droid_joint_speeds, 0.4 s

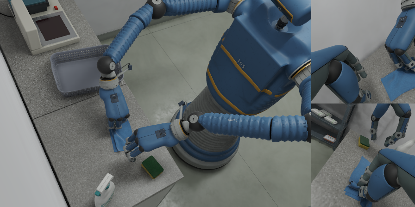R joints 87 20 84 53 -57 -60 -59, 821 -73 897, 0 0 -100, 16 99 0, 0, tips 25 61 198, 37 83 201, 7 82 199, -22 81 194. L joints 120 28 43 99 -134 -31 91, 835 137 996, 25 -7 -97, -93 25 -26, 44, tips 26 -39 198, 37 -110 200, 7 -110 200, -22 -110 193. Torso joints 266. Camera 1194 505 2199, -39 -38 -84, -85 51 16

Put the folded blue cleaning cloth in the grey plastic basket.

[0.13, 0.02, -0.02, 0.06, 0.03, -0.06, 0.09, 1.00, 0.000, 0.000, 0.000, 0.000, 0.000, 0.000, 0.000, 0.000, 0.000, 0.000, 0.000, 0.000, 0.00, 0.01, 0.00, 0.01, -0.01, -0.01, 0.00, 0.71, 0.000, 0.000, 0.000, 0.000, 0.000, 0.000, 0.000, 0.000, 0.000, 0.000, 0.000, 0.000, 0.000]
